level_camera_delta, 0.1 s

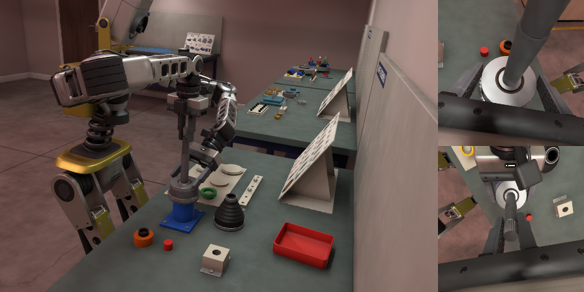R -72 349 984, 0 100 0, 87 0 -49, 20. L -71 488 985, -55 57 -61, -74 0 67, 85. Base. Camera 632, 2 35 94, 100 -7 0

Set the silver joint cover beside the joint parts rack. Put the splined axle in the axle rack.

R501494500500500500481 L501505500501500500490 B500500500
